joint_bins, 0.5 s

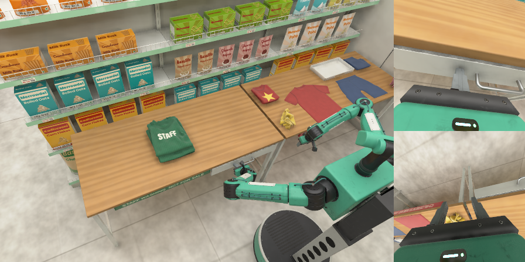R joints 93 36 -105 129 70 -90 104, 458 -145 964, 24 -18 -95, 18 97 -14, 59. L joints 61 48 -115 100 -19 -55 -62, 610 279 737, 85 0 -52, 0 -100 0, 0. Torso joints 673. Base. Camera -139 1034 2359, 56 -30 -77, -43 -90 4

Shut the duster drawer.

128 128 128 128 128 128 128 137 129 126 129 123 130 132 127 0 128 128 128 128
